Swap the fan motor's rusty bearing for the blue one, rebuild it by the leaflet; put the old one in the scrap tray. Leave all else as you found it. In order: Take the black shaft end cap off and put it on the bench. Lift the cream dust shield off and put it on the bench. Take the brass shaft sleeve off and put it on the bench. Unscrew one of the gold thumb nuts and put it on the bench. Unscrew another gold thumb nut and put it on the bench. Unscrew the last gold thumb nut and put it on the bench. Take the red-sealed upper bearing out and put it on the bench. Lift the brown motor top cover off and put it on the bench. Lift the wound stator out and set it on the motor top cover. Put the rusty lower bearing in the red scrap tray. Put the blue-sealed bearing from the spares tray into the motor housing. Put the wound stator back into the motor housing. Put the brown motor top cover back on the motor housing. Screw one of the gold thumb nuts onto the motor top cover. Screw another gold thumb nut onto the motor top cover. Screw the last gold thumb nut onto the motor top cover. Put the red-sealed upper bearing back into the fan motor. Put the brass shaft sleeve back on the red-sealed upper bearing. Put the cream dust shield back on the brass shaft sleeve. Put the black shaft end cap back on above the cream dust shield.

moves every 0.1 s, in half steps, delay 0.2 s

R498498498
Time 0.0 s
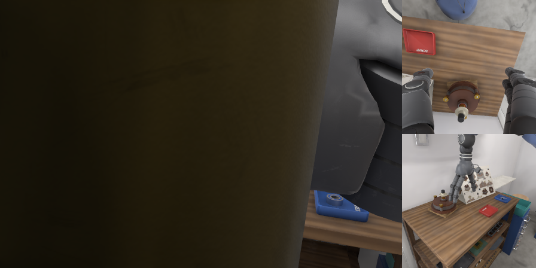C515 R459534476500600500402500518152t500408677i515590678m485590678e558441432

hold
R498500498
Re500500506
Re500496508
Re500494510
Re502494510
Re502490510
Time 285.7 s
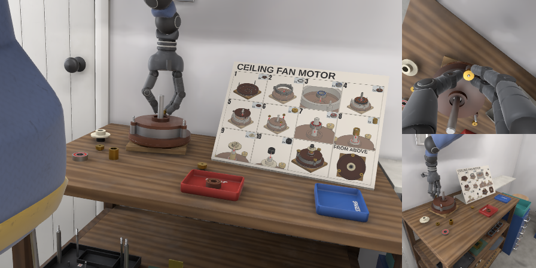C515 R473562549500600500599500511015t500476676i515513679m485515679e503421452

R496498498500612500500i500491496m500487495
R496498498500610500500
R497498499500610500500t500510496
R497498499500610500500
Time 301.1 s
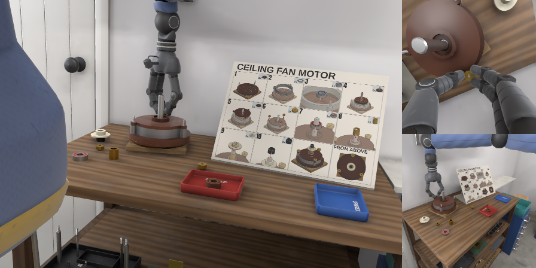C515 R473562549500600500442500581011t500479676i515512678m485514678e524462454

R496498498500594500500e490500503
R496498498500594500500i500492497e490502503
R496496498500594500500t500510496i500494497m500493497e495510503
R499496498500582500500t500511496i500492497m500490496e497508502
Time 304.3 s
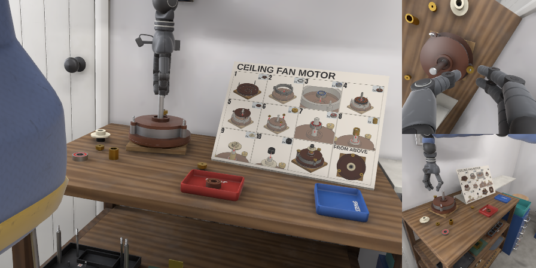C515 R470545546500600501465500594034t500471677i515528678m485527678e523441452

R453480453499390498500e490458492
R452492454497390499500e489464493
R456506457498392501500
R457518458498390501500
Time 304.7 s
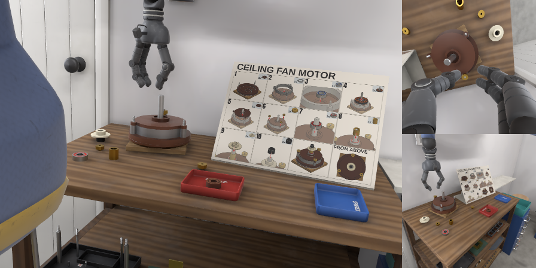C515 R463540538501600501411500545034t500471677i515528678m485527678e523432449

R458526457500390500500e484482500
R458526457500394500500e481478500
R461524458500400500500e488492503
R463522461500404500500e489500504
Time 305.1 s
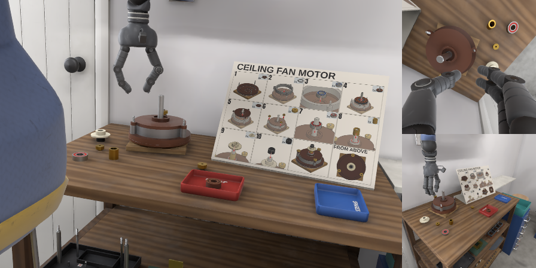C515 R454544529500600501407501463034t500471677i515528678m485527678e521426448

R462524460498402501500e481494504
R458526457498394501500e472484503
R457528458500392500500e467480503
R459532459500390500500e465480504
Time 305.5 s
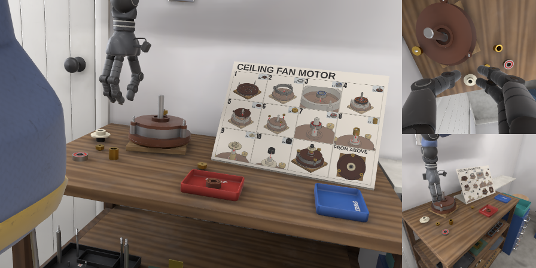C515 R446550521500600500459500409034t500471677i515528678m485527678e517423448

R467538464500390500500e464486505
R473548470500392500500e463494508
R476548475498392501500e459498510
R480540482498394501500e460492507
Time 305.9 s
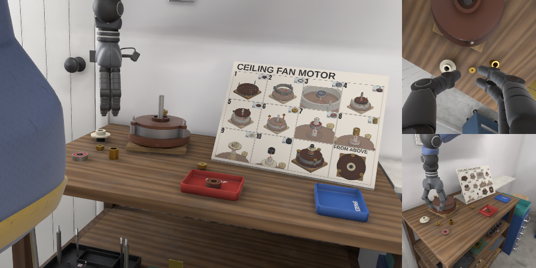C515 R436560511501600500551500414034t500471677i515528678m485527678e507417449

R485532486500396500500e458486504
R491524489501396502500e458480500
R493516492501394502500e457478498
R495508496500396500500
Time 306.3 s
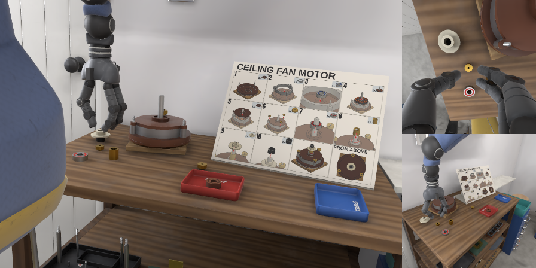C515 R433569508501600500597499477034t500471677i515528678m485527678e497413450

R497502499500424500500
R497500499500466500500
hold
hold
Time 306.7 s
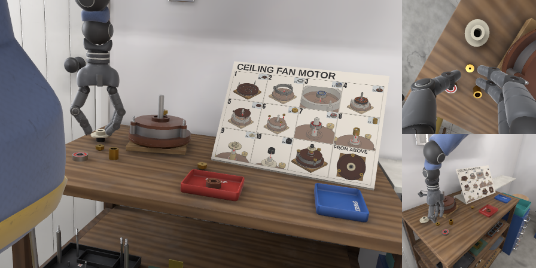C515 R432571507501600500592499538034t500471677i515528678m485527678e490408449

hold
hold
hold
R496520498e513534513
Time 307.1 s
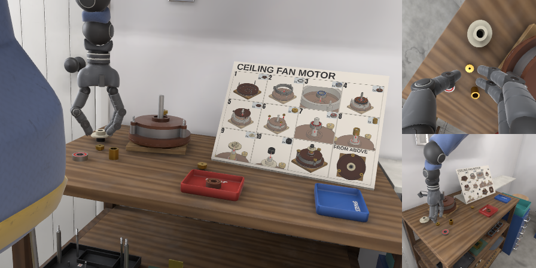C515 R432571507501600500591500541034t500471677i515528678m485527678e490408449

R495544499e529564525
R496546500e531570525
R497534502e528560520
R496524498500500500500e523548514
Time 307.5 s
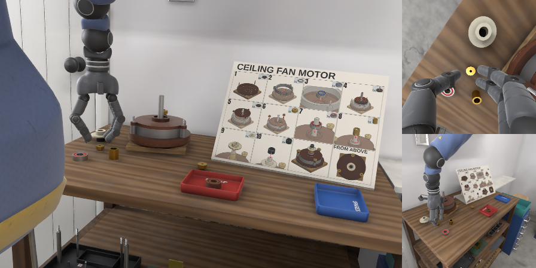C515 R432577507500600500591500541034t500471677i515528678m485527678e493415451

R495514496e518538510
hold
hold
R497500499
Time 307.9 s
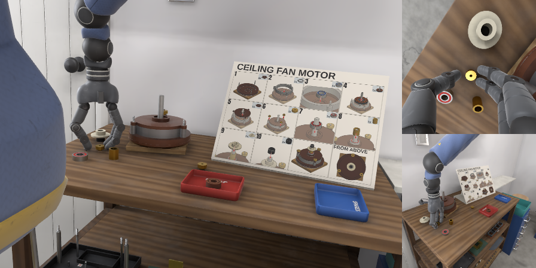C515 R432582507500600500591500541034t500471677i515527678m485527678e498424454

Rt500505500i500495500m500495500
Re511516503
Rt500505500i500495500m500495500
Rt500505500i500495500m500495500
Rt500505500i500495500m500495500
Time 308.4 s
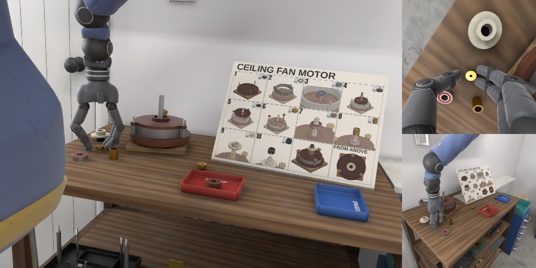C515 R432582507500600500591500541027t500474677i515525678m485524678e499426454

Rt500505500i500495500m500495500
Rt500505500i500495500m500495500
Rt500505500i500495500m500495500
Rt500501500i500494500m500499500
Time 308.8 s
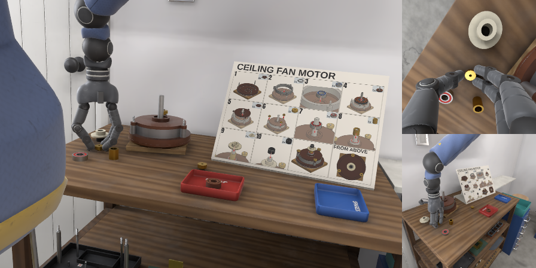C515 R431582507500600500591500541016t500480677i515519678m485518678e500426455

R500502500t500503499i500498499m500497499
Rt500508496i500495497m500494497
Rt500513494i500493496m500491496
Rt500513495
